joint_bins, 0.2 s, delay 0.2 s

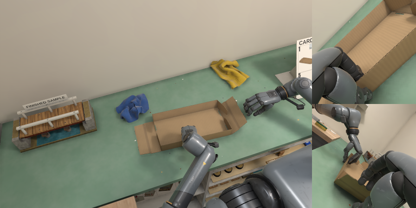R joints -2 44 1 120 106 -71 -58, 449 -159 76, 10 54 -84, 15 83 55, 33, tips 16 22 124, 26 71 125, 6 71 124, -15 71 121. L joints 4 55 -36 136 17 -66 44, 461 151 20, 6 -2 -100, -95 31 -6, 0, tips 17 -39 123, 24 -51 125, 6 -50 123, -13 -47 120. Torso joints 657. Camera -50 464 1027, 60 -19 -77, -38 -92 -7

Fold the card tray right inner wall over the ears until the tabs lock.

126 127 128 124 128 127 123 80 127 124 129 128 131 129 128 128 128 128 128 128 128 128 128 128 128 128 128 0 128 128 128 128 128 128 128 128 128 128 128 128 128
